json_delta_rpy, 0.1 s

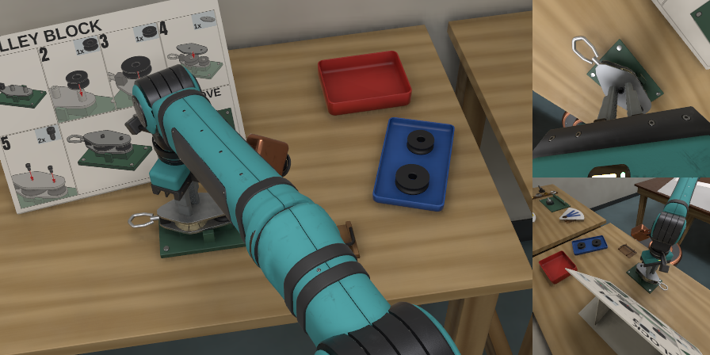R 581 -506 913, 0 0 -100, -8 -100 0, 16. Base. Camera 154 231 1877, 25 -63 -74, -95 -30 -6

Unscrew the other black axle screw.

{"arm": {"position": {"x": -0.2, "y": -0.1, "z": 0.6}, "rotation": {"roll": -0.1, "pitch": -0.4, "yaw": -2.2}}}
